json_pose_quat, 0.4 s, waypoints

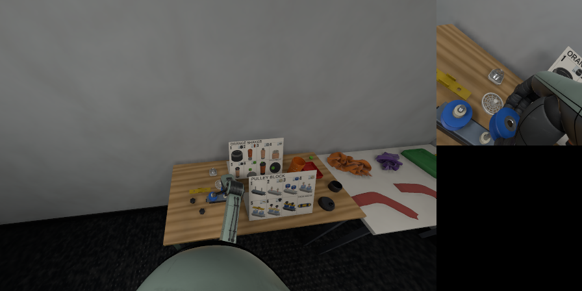R 589 -91 135, 3 -1 -100, 100 5 3, 43, tips 20 25 148, 31 87 150, 8 87 150, -14 51 67. Base. Head -5 43. Camera 113 -7 976, 72 -6 -69, -8 -100 0
{"arm": {"position": [0.589, -0.091, 0.135], "rotation": [0.017, 0.690, 0.724, 0.006], "gripper": 0.043, "thumb": [0.020, 0.025, 0.148], "index": [0.031, 0.087, 0.150], "middle": [0.008, 0.087, 0.150], "ring": [-0.014, 0.051, 0.067]}, "base": [0.000, 0.000, 0.000], "head": [-0.080, 0.758]}

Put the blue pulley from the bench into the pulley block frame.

{"arm": {"position": [0.594, -0.092, 0.114], "rotation": [0.022, 0.693, 0.720, 0.004], "gripper": 0.028, "thumb": [0.020, 0.042, 0.145], "index": [0.030, 0.078, 0.148], "middle": [0.008, 0.077, 0.147]}}
